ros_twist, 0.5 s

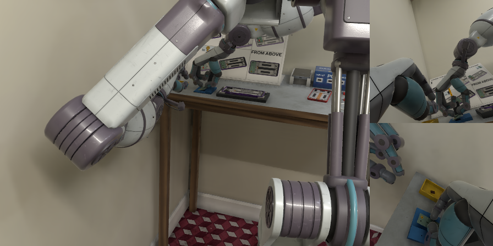R 639 345 832, 0 1 -100, 33 94 0, 0, tips 24 44 133, 27 72 135, 8 54 93. L 519 406 887, 88 -31 -36, -41 -10 -91, 0, tips 22 -45 154, 25 -71 155, 9 -55 93. Base. Camera -817 214 1254, 92 13 -37, 15 -99 3

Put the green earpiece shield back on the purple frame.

right_twist: {linear: {x: 0.001, y: 0.004, z: 0.007}, angular: {x: 0.00, y: 0.00, z: 0.00}}
right_gripper: {position: 0.000}
right_thumb: {thumb_x: 0.000, thumb_y: 0.000, thumb_z: 0.000}
right_index: {index_x: 0.000, index_y: 0.000, index_z: 0.000}
right_middle: {middle_x: 0.000, middle_y: 0.000, middle_z: 0.000}
left_twist: {linear: {x: 0.000, y: 0.000, z: 0.000}, angular: {x: 0.00, y: 0.00, z: 0.00}}
left_gripper: {position: 0.001}
left_thumb: {thumb_x: 0.000, thumb_y: 0.000, thumb_z: 0.000}
left_index: {index_x: 0.000, index_y: 0.000, index_z: 0.000}
left_middle: {middle_x: 0.000, middle_y: 0.000, middle_z: 0.000}
cmd_vel: {linear: {x: 0.000, y: 0.000}, angular: {z: 0.000}}
